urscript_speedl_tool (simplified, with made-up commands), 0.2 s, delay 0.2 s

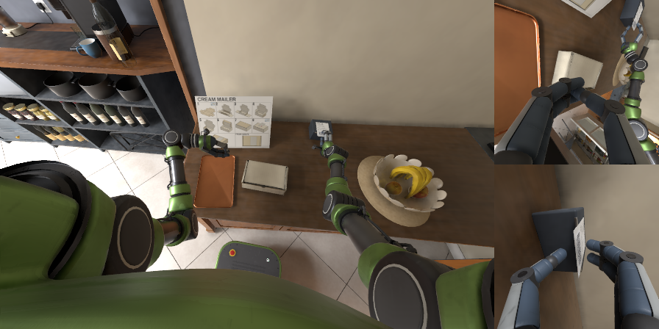R 459 775 660, 12 17 98, 2 -99 17, 30, tips 0 -24 146, 12 23 146, -12 23 147. L -97 658 455, 70 71 4, 71 -70 4, 0, tips 0 -1 141, 12 2 144, -12 3 143. Base. Camera 849, 0 86 51, 100 0 0

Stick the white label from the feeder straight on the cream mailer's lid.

right: speedl(in_tool([0.003, 0.005, 0.001, 0.00, 0.00, 0.00]), a=5)
right: rq_move(195)
right: set_thumb([0.000, 0.000, 0.000])
right: set_index([0.000, 0.000, 0.000])
right: set_middle([0.000, 0.000, 0.000])
left: speedl(in_tool([0.000, 0.000, 0.000, 0.00, 0.00, 0.00]), a=5)
left: rq_move(255)
left: set_thumb([0.000, 0.000, 0.000])
left: set_index([0.000, 0.000, 0.000])
left: set_middle([0.000, 0.000, 0.000])
set_base([0.000, 0.000, 0.00])
